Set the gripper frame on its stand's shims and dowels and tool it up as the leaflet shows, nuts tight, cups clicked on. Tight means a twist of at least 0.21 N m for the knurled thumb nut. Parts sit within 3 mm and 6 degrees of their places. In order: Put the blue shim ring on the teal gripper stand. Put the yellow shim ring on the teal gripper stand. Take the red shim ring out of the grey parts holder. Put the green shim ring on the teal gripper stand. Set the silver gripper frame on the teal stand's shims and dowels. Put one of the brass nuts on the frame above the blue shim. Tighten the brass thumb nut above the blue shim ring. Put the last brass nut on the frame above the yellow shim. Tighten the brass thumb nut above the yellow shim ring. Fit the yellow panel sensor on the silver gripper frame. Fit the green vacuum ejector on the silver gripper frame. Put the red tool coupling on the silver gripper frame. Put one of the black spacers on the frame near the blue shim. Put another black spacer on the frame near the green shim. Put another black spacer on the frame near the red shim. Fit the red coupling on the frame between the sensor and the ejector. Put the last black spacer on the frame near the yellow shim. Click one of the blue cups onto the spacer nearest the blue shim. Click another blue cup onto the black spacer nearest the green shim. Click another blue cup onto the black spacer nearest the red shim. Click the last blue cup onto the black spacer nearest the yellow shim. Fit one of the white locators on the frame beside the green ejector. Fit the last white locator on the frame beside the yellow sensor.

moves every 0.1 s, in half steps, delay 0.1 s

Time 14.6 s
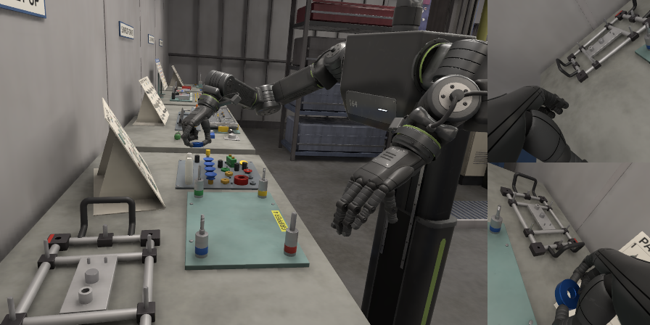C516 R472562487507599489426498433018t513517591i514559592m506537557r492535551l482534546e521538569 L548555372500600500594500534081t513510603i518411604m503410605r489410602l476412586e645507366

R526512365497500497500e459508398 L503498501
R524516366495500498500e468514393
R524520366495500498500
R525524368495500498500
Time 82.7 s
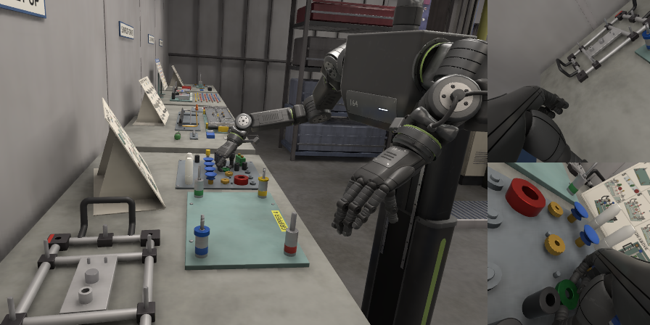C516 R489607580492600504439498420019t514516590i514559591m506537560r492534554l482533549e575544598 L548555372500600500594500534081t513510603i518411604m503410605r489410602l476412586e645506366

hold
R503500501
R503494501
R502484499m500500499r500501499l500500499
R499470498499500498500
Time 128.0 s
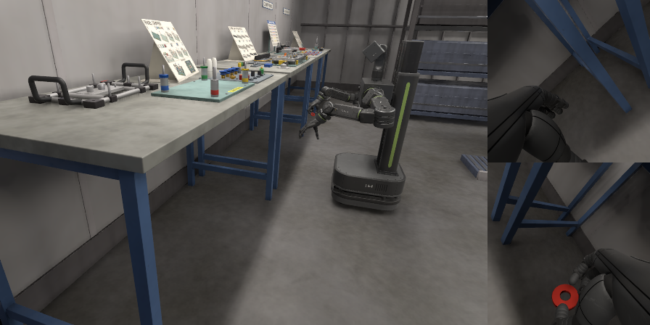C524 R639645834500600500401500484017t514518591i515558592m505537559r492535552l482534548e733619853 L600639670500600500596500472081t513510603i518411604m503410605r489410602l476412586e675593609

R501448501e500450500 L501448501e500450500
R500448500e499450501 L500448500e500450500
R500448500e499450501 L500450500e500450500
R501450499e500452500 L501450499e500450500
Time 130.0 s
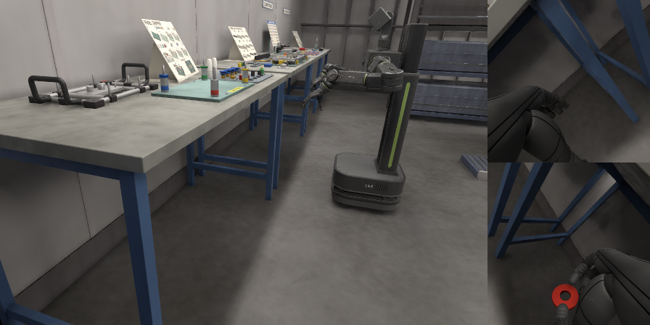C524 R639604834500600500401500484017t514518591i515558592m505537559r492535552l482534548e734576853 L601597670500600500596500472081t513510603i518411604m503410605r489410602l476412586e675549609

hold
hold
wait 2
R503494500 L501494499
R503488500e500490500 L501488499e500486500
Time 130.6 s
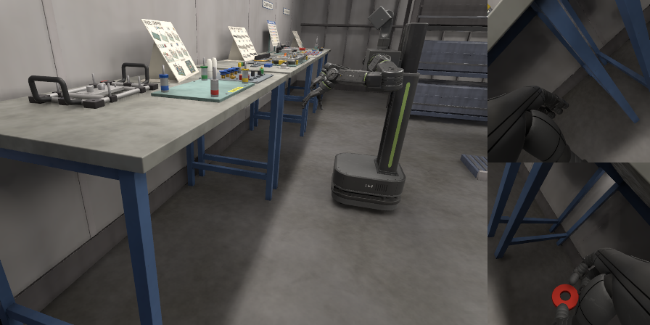C524 R639603834500600500401500484017t514518591i515558592m505537559r492535552l482534548e734574853 L601596670500600500596500472081t513510603i518411604m503410605r489410602l476412586e675548609

R503480500e500482500 L501478499e500478500
R500470500e500472500 L501470501e497468500
R500464500e500464500 L501464501e499462501
R500454500e500456500 L501456501e499454501
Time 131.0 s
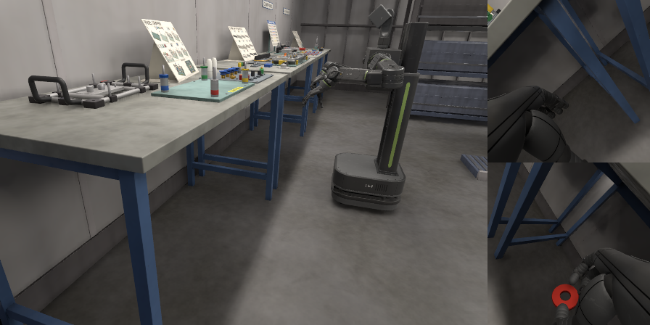C524 R639600834500600500401500484017t514518591i515558592m505537559r492535552l482534548e734572853 L601593670500600500596500472081t513510603i518411604m503410605r489410602l476412586e675545609

R503448500e500450500 L501448499e500448500
R503440500e499446501 L501440499e500448500
R503436500e497444503 L501436499e500448500
R500438500e497444503 L500436500e500450500
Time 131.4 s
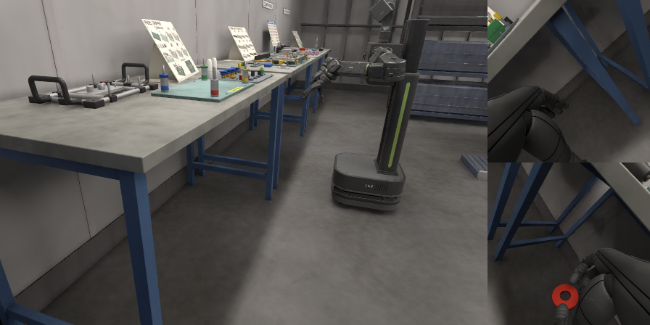C524 R639591834500600500401500484017t514518591i515558592m505537559r492535552l482534548e734563853 L601585670500600500596500472081t513510603i518411604m503410605r489410602l476412586e675536609

R501444499e499446501 L503442500e500448500
R501448499e500448500 L503448500e500448500
R501448499e500448500 L503448500e500448500
R500446500e500448500 L501448499e500448500
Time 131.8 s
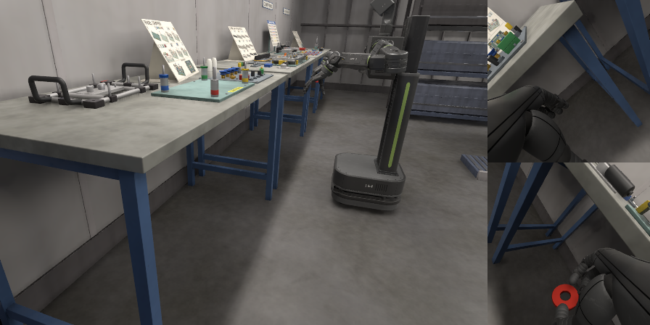C524 R639581834500600500401500484017t514518591i515558592m505537559r492535552l482534548e733554853 L601575670500600500596500472081t513510603i518411604m503410605r489410602l476412586e675527609

R501446501e500448500 L501446499e500446500
R503444500e500448500 L500444500e500446500
R503446500e500448500 L501446501e497446500
R501446499e500448500 L501446501e499448501
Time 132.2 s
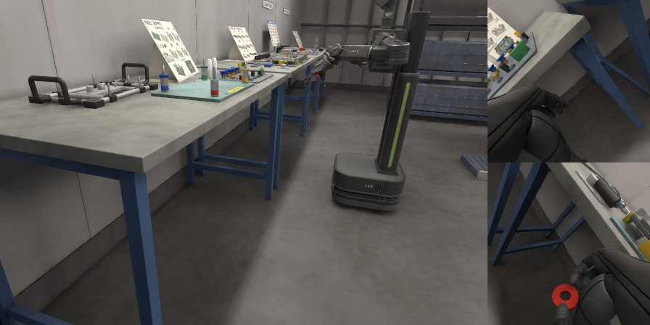C524 R639572834500600500401500484017t514518591i515558592m505537559r492535552l482534548e733545853 L600565670500600500596500472081t513510603i518411604m503410605r489410602l476412586e675518609

R501448499e500448500 L501448499e500446500
R501446499e500446500 L501444499e500448500
R503446500e500446500 L501446499e500446500
R501444501e500446500 L503444500e500446500
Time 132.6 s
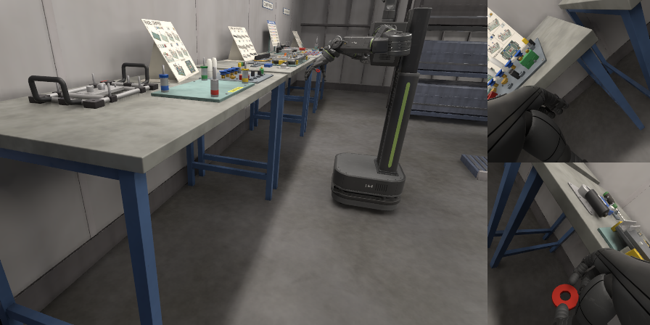C524 R639561834500600500401500484017t514518591i515558592m505537559r492535552l482534548e733533853 L600555670500600500596500472081t513510603i518411604m503410605r489410602l476412586e675507609

R501446501e500446500 L503446500e500444500
R501444499e500446500 L503444500e500446500
R501446499e500446500 L501446499e500446500
R501444499e500446500 L501446499e499446501
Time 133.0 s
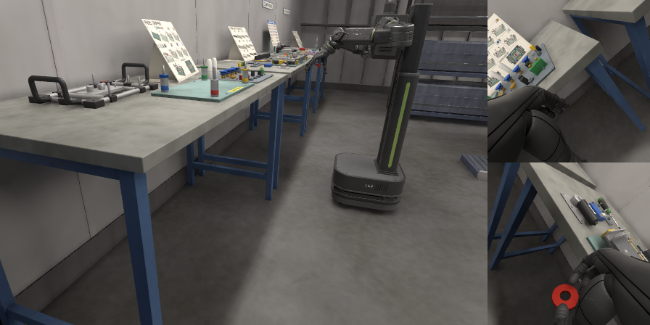C524 R639553834500600500401500484017t514518591i515558592m505537559r492535552l482534548e733526853 L601547670500600500596500472081t513510603i518411604m503410605r489410602l476412586e675500609

R503444500e500446500 L500444500e497444500
R503446500e500448500 L501446501e497446500
R503446500e500448500 L503446500e500448500
R501446499e499448501 L503446500e500448500
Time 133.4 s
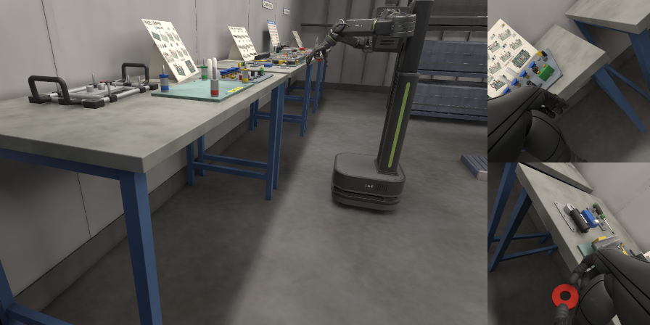C524 R639544834500600500401500484017t514518591i515558592m505537559r492535552l482534548e733516853 L600537670500600500596500472081t513510603i518411604m503410605r489410602l476412586e675490609

R500448500e500448500 L501448499e500448500
R503446500e500448500 L503446500e499446501
R501448501e500448500 L503448500e500448500
R503448500e500448500 L503448500e500448500
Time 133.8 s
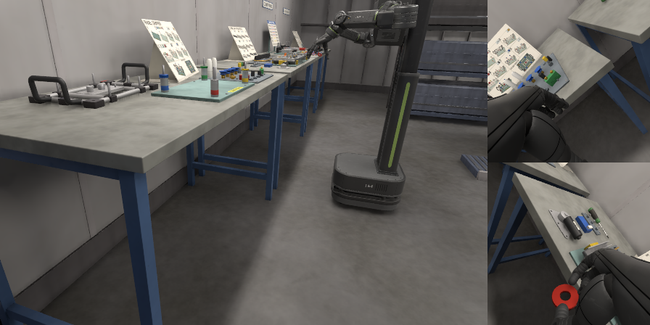C524 R639535834500600500401500484017t514518591i515558592m505537559r492535552l482534548e733507853 L600528670500600500596500472081t513510603i518411604m503410605r489410602l476412586e675481609

R501450499e500448500 L501448499e500448500
R501446499e500448500 L501446499e499446501
R503446500e500448500 L501446499e499446501
R503446500e500448500 L503448500e499448501
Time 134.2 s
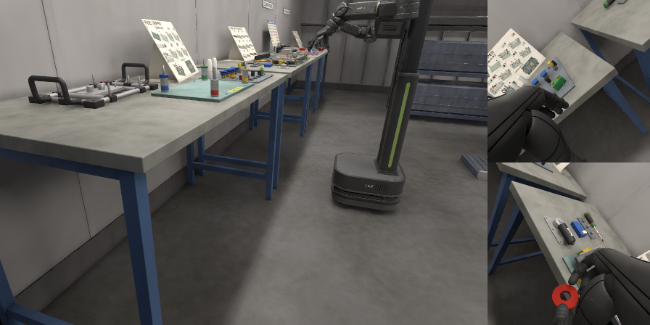C524 R639526834500600500401500484017t514518591i515558592m505537559r492535552l482534548e733498853 L600519670500600500596500472081t513510603i518411604m503410605r489410602l476412586e675472609

R503448500e500448500 L503448500e499448501
R501450499e500450500 L503450500e499448501
R503454500e500452497 L503454500e497448500
R503462500e501458496 L500462500e497452500
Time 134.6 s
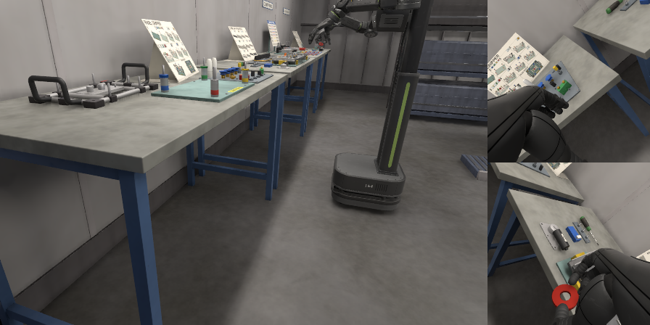C524 R639517834500600500401500484017t514518591i515558592m505537559r492535552l482534548e733489853 L601510670500600500596500472081t513510603i518411604m503410605r489410602l476412586e675463609

R501470501e501466499 L500470500e497464500
R500480500e500478500 L501480499e499476501
L503488500
hold
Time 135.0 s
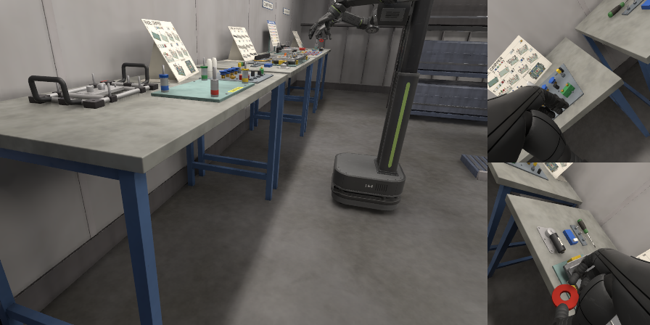C524 R639511834500600500401500484017t514518591i515558592m505537559r492535552l482534548e734483853 L600505670500600500596500472081t513510603i518411604m503410605r489410602l476412586e675456609

hold
hold
B500501500
B502504500
B504508501
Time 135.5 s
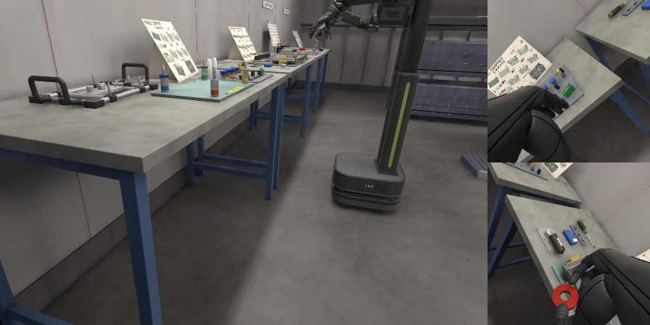C524 R639511834500600500401500484017t514518591i515558592m505537559r492535552l482534548e733483852 L600504670500600500596500472081t513510603i518411604m503410605r489410602l476412586e675455609

B506513501
B508517502
B510522503
R501498496 B512526503
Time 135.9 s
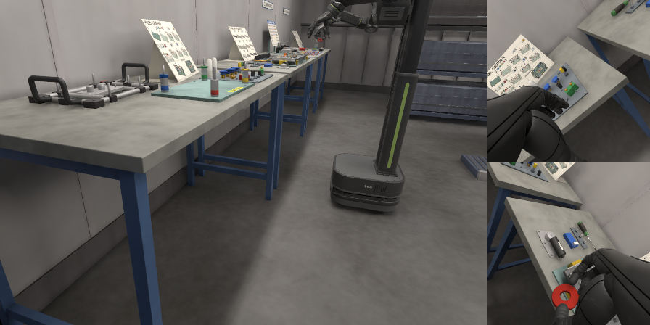C524 R634511829500600500401500484017t514518591i515558592m505537559r492535552l482534548e727483846 L596504665500600500596500473081t513510603i518411604m503410605r489410602l476412586e670455603

B514531503
B516535504
B518539505
B520542505
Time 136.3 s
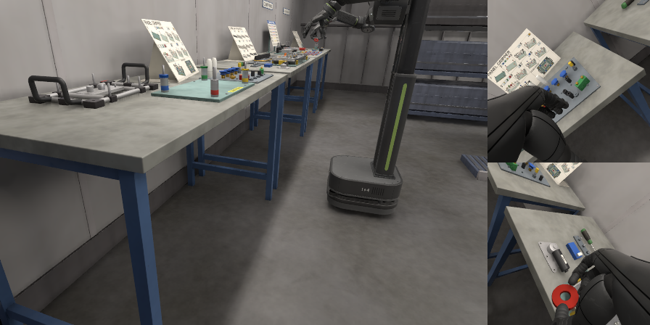C524 R625511819500600499401500483017t514518591i515558592m505537559r492535552l482534548e719483838 L589504654500600500596500474081t513510603i518411604m503410605r489410602l476412586e664455594

B522546505
B523549505
B525552506
B526555507
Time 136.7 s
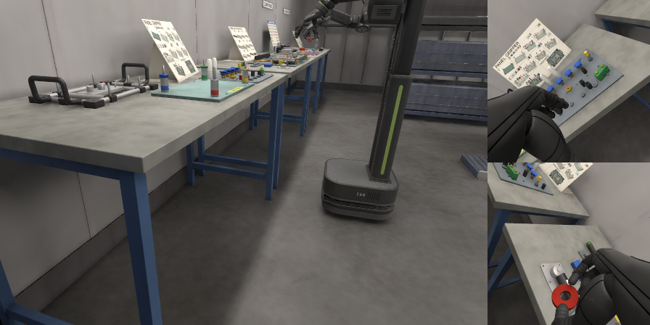C524 R610511801500600500402500481017t514518591i515558592m505537559r492535552l482534548e704483822 L576504636500600500597500475081t513510603i518411604m503410605r489410602l476412586e652455577

B527559507
B528561507
B529563507
B530565507
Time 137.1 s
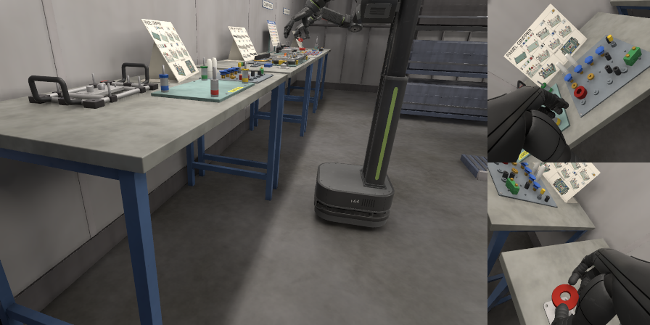C524 R591511779500600500402500479017t514518591i515558592m505537559r492535552l482534548e684483801 L560504613500600500597500477081t513510603i518411604m503410605r489410602l476412586e638455555

B531566508
B531567508
B532569508
B532570508
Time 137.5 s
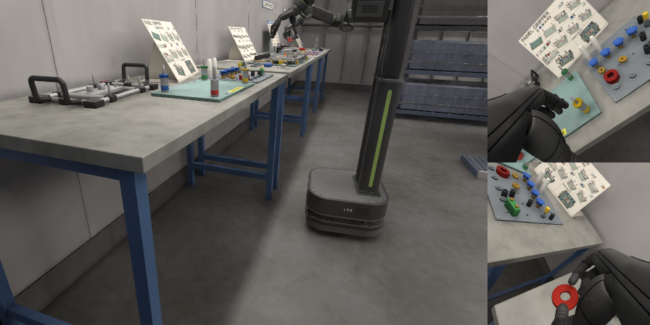C524 R567511749500600500403500477017t514518591i515558592m505537559r492535552l482534548e657482771 L540504582500600500598500479081t513510603i518411604m503410605r489410602l476412586e617455523

B532570508
B532569508
B533569508
B532569508
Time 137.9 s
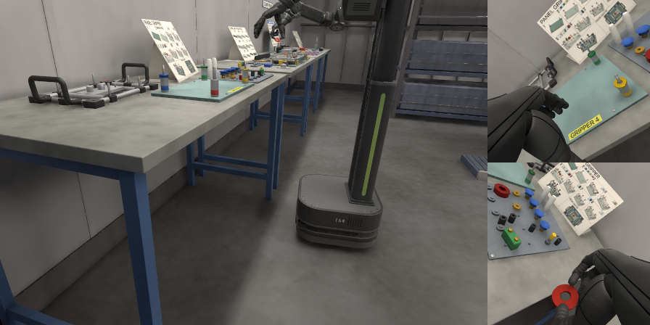C524 R545511720500600500403500475017t514518591i515558592m505537559r492535552l482534548e634482744 L523504553500600500598500482081t513510603i518411604m503410605r489410602l476412586e601455496

B531568507
B531567507
B531566508
B530564508
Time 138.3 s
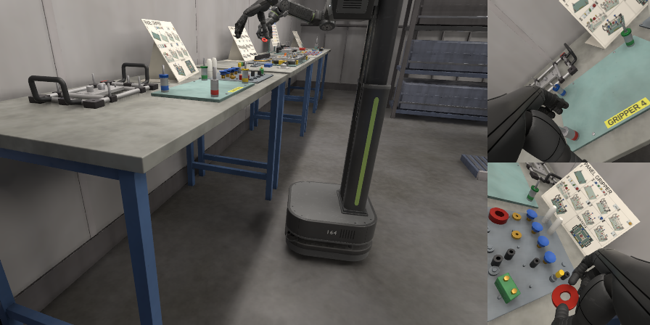C524 R525511692500600500404500472017t514518591i515558592m505537559r492535552l482534548e614482718 L506504524500600500599500484081t513510603i518411604m503410605r489410602l476412586e586455470

B528561507
B527559506
B526557506
B525554506
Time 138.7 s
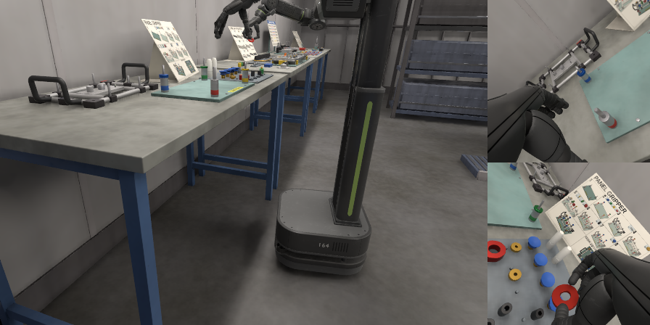C524 R509511669500600500404500471017t514518591i515558592m505537559r492535552l482534548e600482701 L493505501500600500599500486081t513510603i518411604m503410605r489410602l476412586e576455452

B524550506
B522547506
B520544505
B519540505
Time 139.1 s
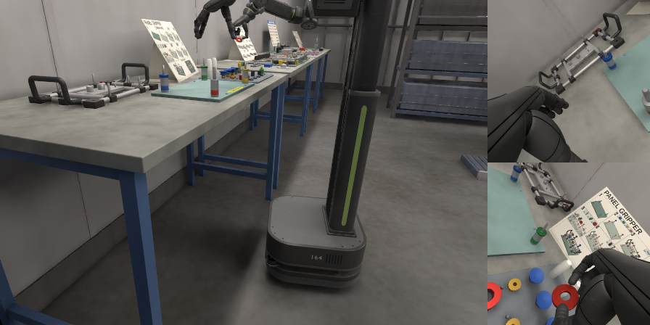C524 R494511647500600500405500469017t514518591i515558592m505537559r492535552l482534548e585482680 L481505479500600500599500488081t513510603i518411604m503410605r489410602l476412586e565455431

B517536504
B515532504
B513528503
B511524503
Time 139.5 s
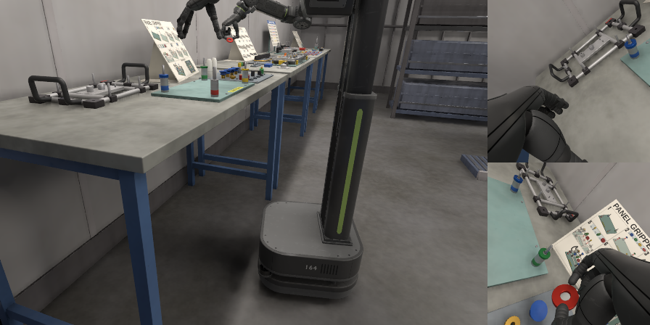C524 R484511631500600500405500468017t514518591i515558592m505537559r492535552l482534548e574482666 L473505463500600500599500489081t513510603i518411604m503410605r489410602l476412586e557455416

B509519502
B507514501
B505510501
hold
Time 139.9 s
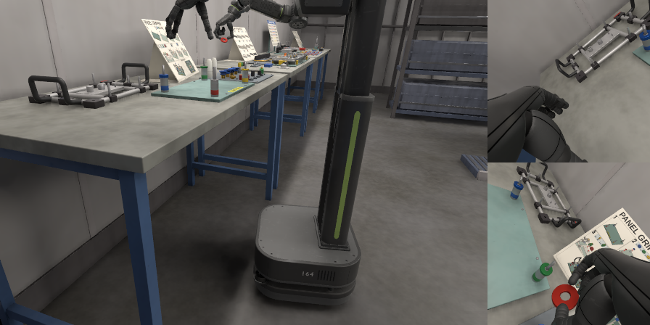C524 R478511623500600500406500467017t514518591i515558592m505537559r492535552l482534548e568482658 L469505454500600500599500489081t513510603i518411604m503410605r489410602l476412586e553455408

hold
hold
hold
hold
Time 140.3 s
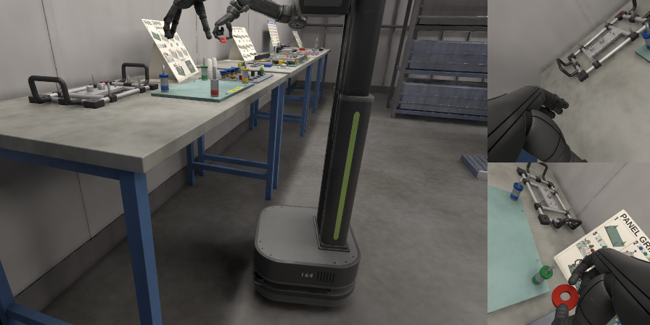C524 R478511622500600500406500467017t514518591i515558592m505537559r492535552l482534548e567482656 L468504453500600500599500490081t513510603i518411604m503410605r489410602l476412586e553455407

hold
R501492493500498500500e496490504
R503484483497496500500e493480510
R503478466493494499500e484474513
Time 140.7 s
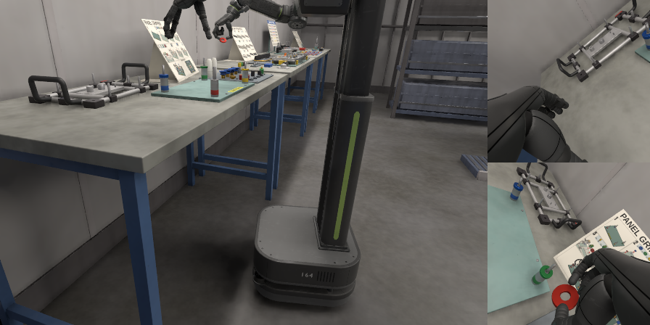C524 R477511622500600500406500467017t514518591i515558592m505537559r492535552l482534548e567482657 L468504453500600500599500490081t513510603i518411604m503410605r489410602l476412586e553455407

R503478446490492499500e475488506
R501480419489488497500e462498502
R501486400486484497500e450512493
R502490384483482494500e438520486
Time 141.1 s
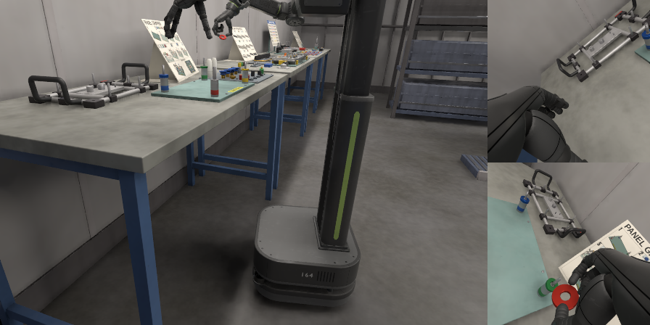C524 R478507613501600495407499463017t514518591i515558592m505537559r492535552l482534548e563479658 L468504453500600500599500490081t513510603i518411604m503410605r489410602l476412586e553455407

R504494374482482493500e431520482
R504496368482480493500e424524475
R502500367482480493500e419524468
R502504367482480493500e416526462
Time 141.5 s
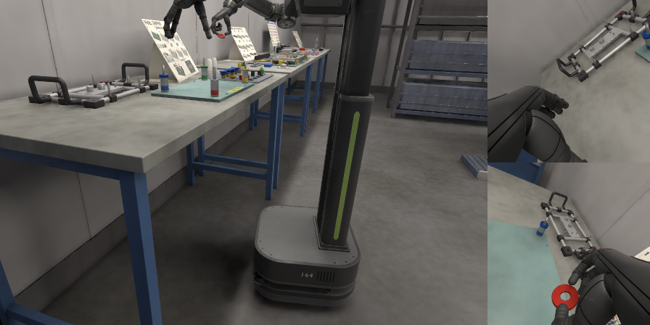C524 R478506589507599485413499452017t514518591i515558592m505537559r492535552l482534548e548484653 L468504453500600500599500490081t513510603i518411604m503410605r489410602l476412586e553455407

R501506368482480490500e415530452
R501508368482480490500e415528447
R502510367483480489500e418528438
R502514367484480490500e422534428
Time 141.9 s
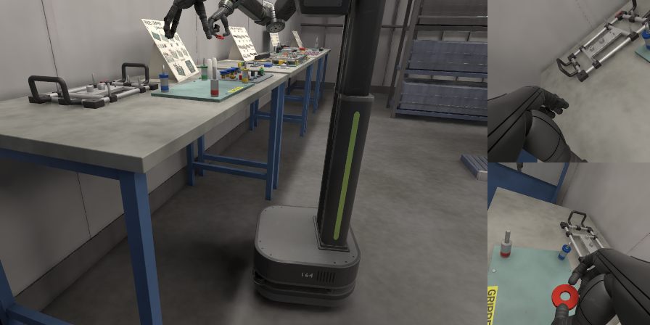C524 R478507566515596477419498442017t514518591i515558592m505537559r492535552l482534548e533489645 L468504453500600500599500490081t513510603i518411604m503410605r489410602l476412586e553455407

R502518367484480490500
R501522368484482487500
R501524368484482487500
R501530371486482486500
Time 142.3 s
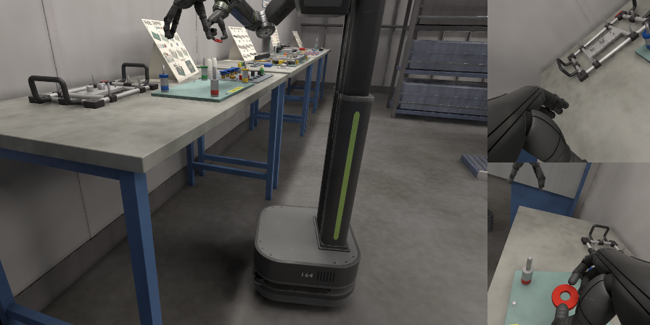C524 R478510546523593472425499434017t514518591i515558592m505537559r492535552l482534548e524494634 L468504453500600500599500490081t513510603i518411604m503410605r489410602l476412586e553456407

R501534374487482487500
R502540387489482489500
R502544404490484490500
R503548429491488492500
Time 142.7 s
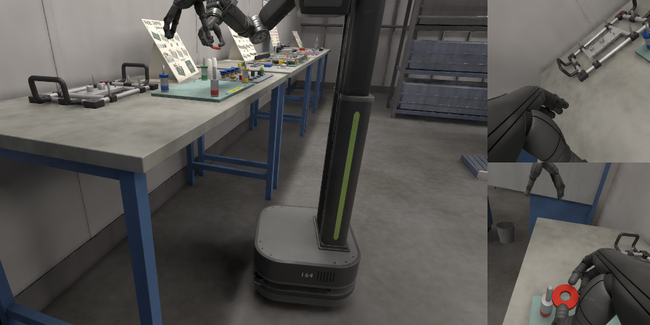C524 R478516524535588469433500426017t514518591i515558592m505537559r492535552l482534548e516500616 L468504453500600500599500490081t513510603i518411604m503410605r489410602l476412586e553456407

R501546453493492493500
R501538476494494494500
R501526490
hold
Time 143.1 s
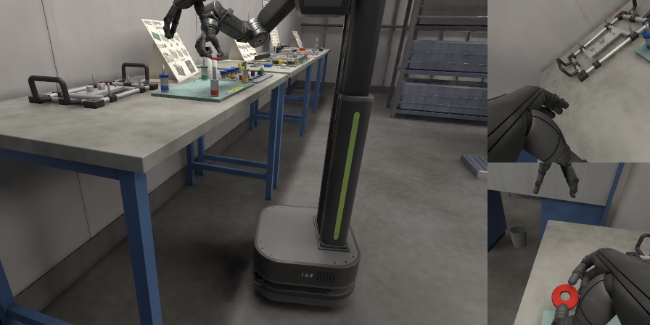C524 R478524513542585468439500421017t514518591i515558592m505537559r492535552l482534548e515503607 L468504453500600500599500490081t513510603i518411604m503410605r489410602l476412586e553456407

hold
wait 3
R503500503
R504500504
R504498504
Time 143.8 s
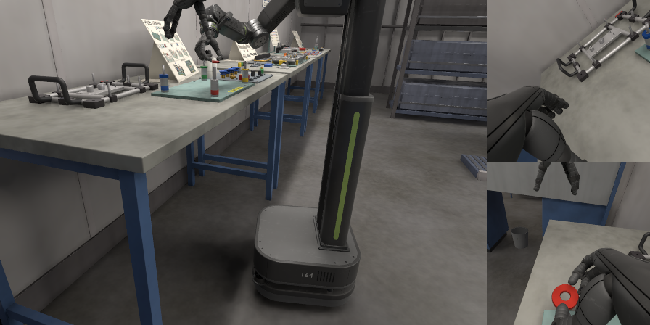C524 R478525513542585467439500421017t514518591i515558592m505537559r492535552l482534548e515503607 L468504453500600500599500490081t513510603i518411604m503410605r489410602l476412586e553456407

hold
hold
hold
R500506503
R499512504
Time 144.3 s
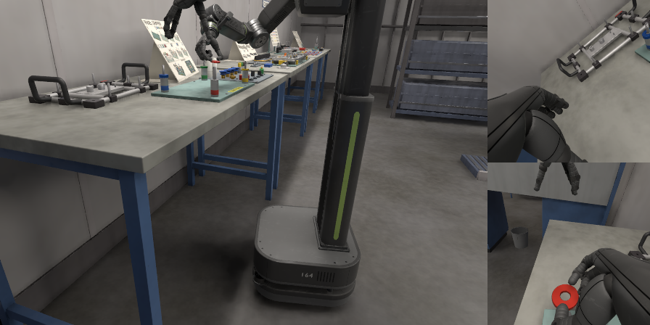C524 R479525513542585467439500421017t514518591i515558592m505537559r492535552l482534548e515503607 L468504453500600500599500490081t513510603i518411604m503410605r489410602l476412586e553456407

R499516504
R500516506
R501518504
R503520503
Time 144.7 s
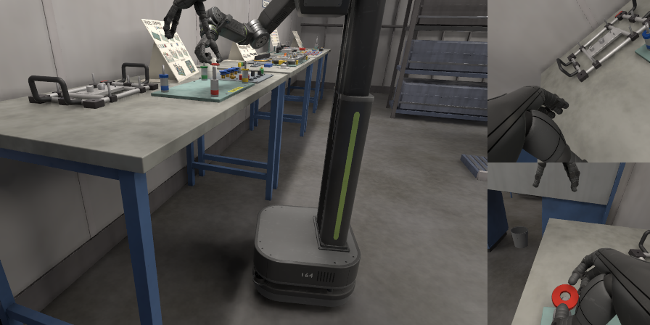C524 R478528514542585467439500421017t514518591i515558592m505537559r492535552l482534548e516504607 L468504453500600500599500490081t513510603i518411604m503410605r489410602l476412586e553456407

R501526501
R501532501
R503538503
R504538501
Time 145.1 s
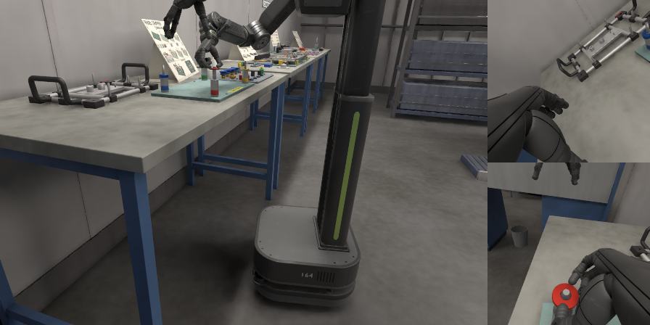C524 R478532514542585467439500421017t514518591i515558592m505537559r492535552l482534548e517505607 L468504453500600500599500490081t513510603i518411604m503410605r489410602l476412586e553456407

R504532501
R501524501
R503514503
hold
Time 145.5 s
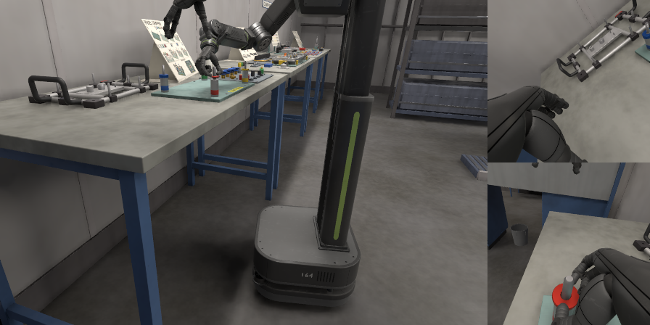C524 R478538514542585467439500421017t514518591i515558592m505537559r492535552l482534548e519507606 L468504453500600500599500490081t513510603i518411604m503410605r489410602l476412586e553456407

hold
hold
hold
Lr500501500
Li501500500m501500500r500517501l501507503
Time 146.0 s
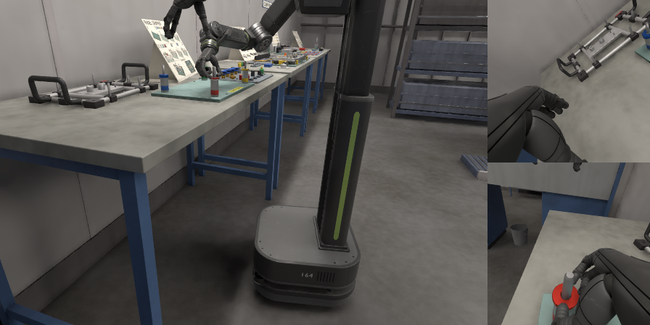C524 R478539514542585467439500421017t514518591i515559592m505537559r492535552l482534548e519507606 L468504453500600500599500490081t513510603i518411604m503410605r489410602l476412586e553456407

Li502500500r501544490l503531505
Lm502500500r502554464l506551489
Lr502538456l505547465
Ll504524460
